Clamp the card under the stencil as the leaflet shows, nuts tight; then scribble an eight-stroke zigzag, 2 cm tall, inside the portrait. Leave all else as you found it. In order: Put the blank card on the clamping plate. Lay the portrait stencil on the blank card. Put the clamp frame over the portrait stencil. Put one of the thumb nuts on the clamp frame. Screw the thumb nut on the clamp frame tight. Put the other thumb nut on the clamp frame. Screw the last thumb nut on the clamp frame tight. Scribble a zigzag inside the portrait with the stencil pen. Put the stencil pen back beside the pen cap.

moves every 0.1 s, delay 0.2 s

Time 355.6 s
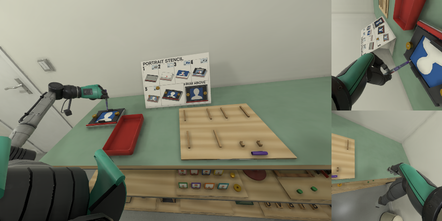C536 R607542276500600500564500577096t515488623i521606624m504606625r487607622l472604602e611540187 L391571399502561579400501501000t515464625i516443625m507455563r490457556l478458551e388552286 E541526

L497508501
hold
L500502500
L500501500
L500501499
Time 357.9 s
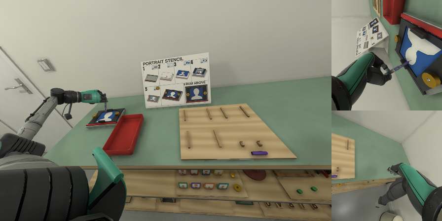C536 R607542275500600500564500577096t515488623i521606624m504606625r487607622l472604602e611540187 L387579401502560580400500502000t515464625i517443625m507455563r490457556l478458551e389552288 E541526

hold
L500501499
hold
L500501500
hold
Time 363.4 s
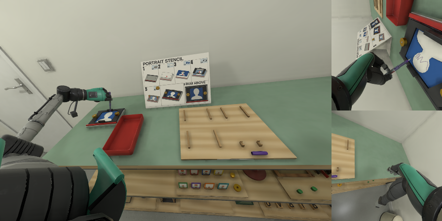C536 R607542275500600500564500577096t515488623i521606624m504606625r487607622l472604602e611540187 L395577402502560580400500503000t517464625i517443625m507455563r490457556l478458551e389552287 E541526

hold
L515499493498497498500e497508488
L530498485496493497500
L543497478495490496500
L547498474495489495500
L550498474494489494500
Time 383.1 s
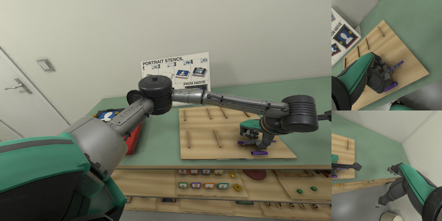C536 R607542275500600500564500577096t515488623i521606624m504606625r487607622l472604602e611539187 L570599314500599486493486401002t518465606i518442607m506455564r490459557l479459552e486538320 E541526

Lt500502500i500498499
Lt500502501i500497500
Lt500504502i499497500
Lt500505500i499494500m500501504r500500502l500501502
Lt500503499m500501507r500500504l501502503
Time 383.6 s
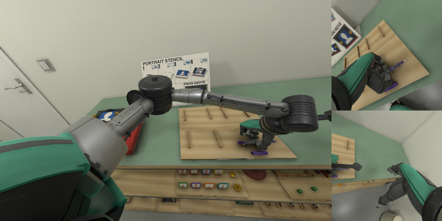C536 R607542275500600500564500577096t515488623i521606624m504606625r487607622l472604602e611540187 L570599314500599486493486401006t518469607i518440608m506455564r490459557l479459552e486538320 E541526

Lm500501507r500501503l500502505
Lm500500506r501502504
Lr500502503l500500503
Lr500501503
Lm500500501r500500502l501500502
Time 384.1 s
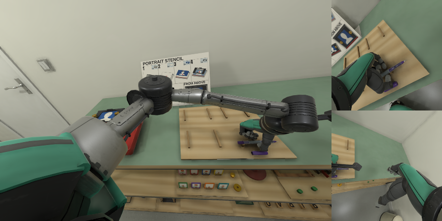C536 R607542275500600500564500577096t515488623i521606624m504606625r487607622l472604602e611539187 L570599314500599486493486401011t518472606i517434607m506456573r490461564l478461558e486538320 E541526

hold
Lr500499501
L500498500r500499501
L500488500r500499501e500491500
L499477500
L499471500
L499474500
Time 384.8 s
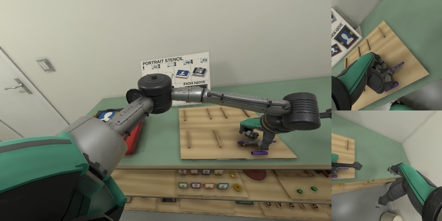C536 R607542275500600500564500577096t515488623i521606624m504606625r487607622l472604602e611539187 L570595314500599486493486401011t518472606i517434607m506457574r490460566l479461559e486536320 E541526

L500483500
L500493500
hold
hold
L495486501t499506501i499494500
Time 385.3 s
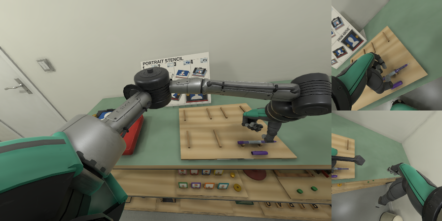C536 R607542275500600500564500577096t515488623i521606624m504606625r487607622l472604602e611540187 L570588314500599486493486401011t518472606i517434607m506457574r490460566l479461559e486533321 E541526

L488472500t498511500i498489500
L478464497503501500500t498515505i498484506e482481506
L469466493507502500500t497515511i498483514e479481506
L467470490508502500500t499515516i499484517e477478505
L470475490507502500500t498519513i500484511e478473502
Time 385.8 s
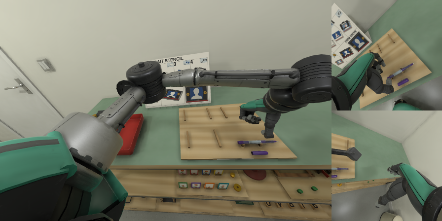C536 R607542275500600500564500577096t515488623i521606624m504606625r487607622l472604602e611540187 L560574312500600492491492401038t515489615i515414618m506456574r490460566l479461559e479527323 E541526

L474482491506502501500t502519506i501488504e480472500
L480487493504502501500t502515500i501488499e485475498
L488493496502501501500t500508498e491485498
Lt499504499
hold
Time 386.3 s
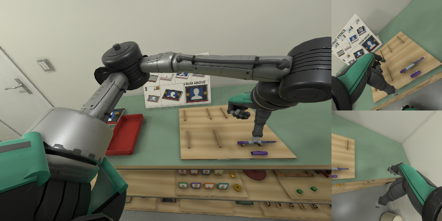C536 R607542275500600500564500577096t515488623i521606624m504606625r487607622l472604602e611540187 L550567309500600500488500401070t516511623i515395624m506456574r490460566l479461559e471516323 E541526

L500500500500500500500
hold
hold
hold
hold
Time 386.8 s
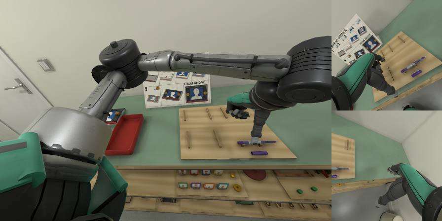C536 R607542275500600500564500577096t515488623i521606624m504606625r487607622l472604602e611540187 L550567309500600500488500401072t515512623i516394624m506456574r490460566l479461559e471515323 E541526

hold
hold
hold
hold
hold
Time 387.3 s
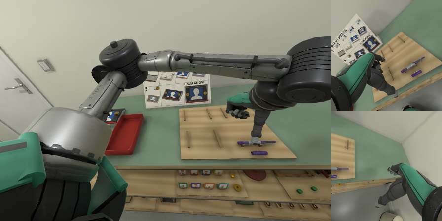C536 R607542275500600500564500577096t515488623i521606624m504606625r487607622l472604602e611540187 L550567309500600500488500401072t515512623i516394624m506456574r490460566l479461559e471515323 E541526

done
